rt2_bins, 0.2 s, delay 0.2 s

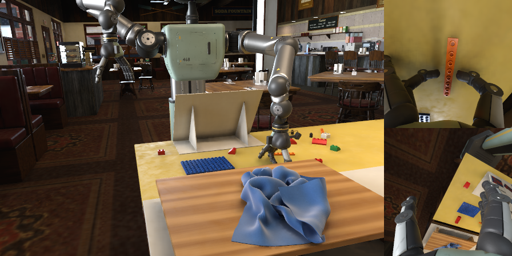R 279 -403 349, 0 0 -100, -49 87 0, 126, tips 0 -75 145, 23 74 147, 0 74 147, -23 74 147. L 620 193 2, 0 1 -100, 100 6 0, 29, tips 0 24 129, 23 -103 129, 0 -22 130, -23 -103 129. Base. Camera 1552 -350 450, -94 21 -26, 22 97 -3

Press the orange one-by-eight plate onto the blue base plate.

0 128 128 128 128 128 128 0 128 128 128 128 128 128 128 128 128 128 128 128 128 128 128 128 128 128 198 128 128 128 128 128 128 128 128 128 128 128 128 128 128 128
